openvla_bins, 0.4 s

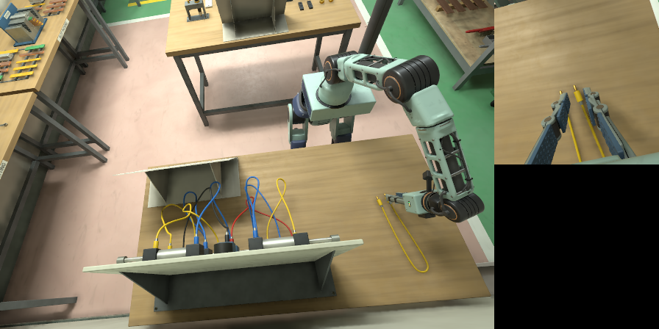R 561 123 885, 4 5 100, 98 -19 -2, 29. Base. Camera 967, -11 -45 -89

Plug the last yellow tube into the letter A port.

129 134 139 133 127 126 54 128 128 128
